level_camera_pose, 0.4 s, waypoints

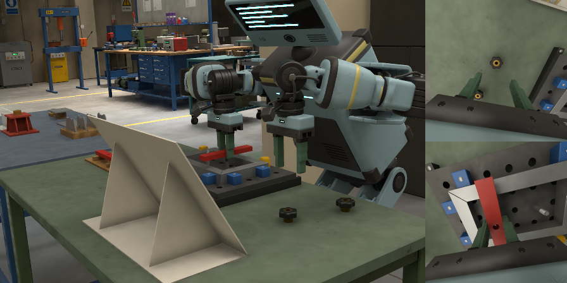R 22 366 1451, 0 100 0, -57 0 82, 28. L 166 328 1162, 0 100 0, -57 0 82, 62. Base. Camera 465, -1 22 98, 100 5 0
R506592613500600500443500582028 L541582540500600500443500582062 B500500500

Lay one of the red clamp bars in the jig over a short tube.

R506591613500600500443500582000
